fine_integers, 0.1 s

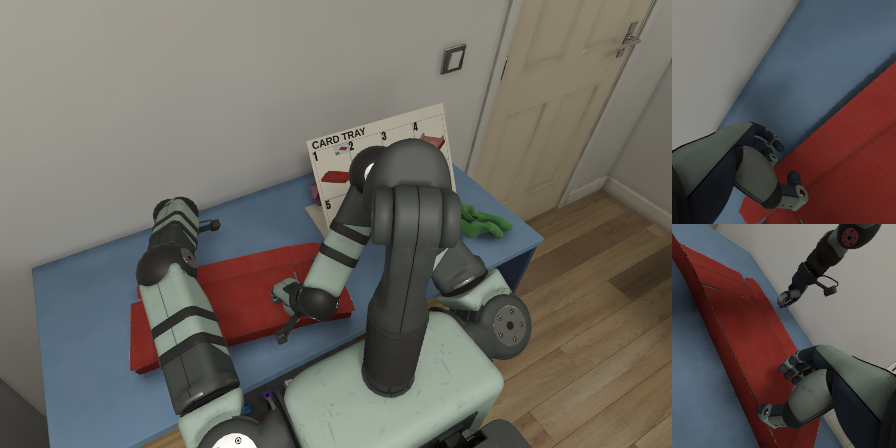R 393 18 78, 14 1 -99, 98 15 14, 48, tips 12 9 104, 18 70 105, 3 70 105, -10 70 102. L 646 157 47, -37 2 -93, -93 6 37, 20, tips 14 -17 90, 14 -62 91, 5 -37 63, -8 -34 56. Base. Camera -152 192 911, 62 -34 -71, -48 -88 0
39331,1779,7782,19837,22987,1515,4802,1239,901,10412,1767,6969,10501,333,6959,10529,-1048,7024,10235,64569,15658,4652,19507,-20797,-4015,1972,1371,-1688,9035,1397,-6181,9141,522,-3660,6255,-843,-3382,5581,0,0,0

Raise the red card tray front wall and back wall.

40479,1927,7892,18433,24418,1363,4835,1251,873,10410,1765,6990,10501,337,6949,10531,-1046,7046,10236,64566,15649,4696,19509,-20799,-4015,1984,1375,-1672,9039,1396,-6209,9106,524,-3661,6266,-843,-3434,5553,7,1,2
